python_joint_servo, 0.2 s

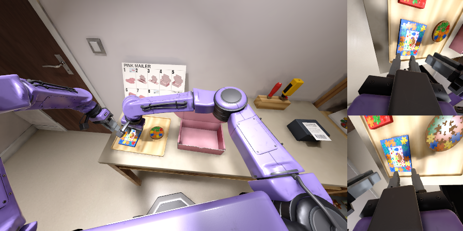R joints 98 3 78 82 -62 -75 120, 480 137 102, 10 25 -96, -34 -90 -27, 34. L joints 137 10 -2 91 34 -67 -20, 519 235 105, -14 -35 -93, -33 -86 38, 25. Torso joints 710. Base. Camera 127 -14 621, 63 -11 -77, -17 -99 0
right.servo_j([1.707, 0.047, 1.359, 1.429, -1.079, -1.317, 2.098])
right.gripper.move(0.034)
left.servo_j([2.384, 0.169, -0.026, 1.587, 0.598, -1.167, -0.352])
left.gripper.move(0.025)
torso.move(0.710)
base.move(0.000, 0.000, 0.000)

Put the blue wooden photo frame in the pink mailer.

right.servo_j([1.656, 0.031, 1.327, 1.364, -1.115, -1.270, 2.049])
left.servo_j([2.281, 0.159, -0.001, 1.516, 0.593, -1.134, -0.370])
torso.move(0.704)
base.move(0.000, 0.000, -0.001)
